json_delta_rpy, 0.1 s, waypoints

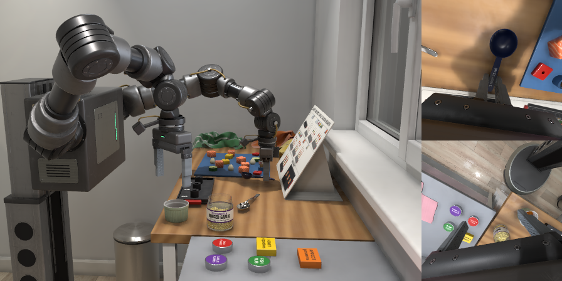R 395 -273 182, 0 0 -100, -71 71 0, 110. L 640 258 29, 0 0 -100, 6 100 0, 15. Base. Camera 613 -1344 511, -11 97 -21, 99 11 0

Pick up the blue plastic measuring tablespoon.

{"right": {"position": {"x": -1.1, "y": -0.5, "z": 0.4}, "rotation": {"roll": 0.2, "pitch": -0.2, "yaw": 0.3}}, "left": {"position": {"x": -17.6, "y": -24.8, "z": 30.6}, "rotation": {"roll": 0.0, "pitch": 0.0, "yaw": -11.3}, "grip": 0.00}}
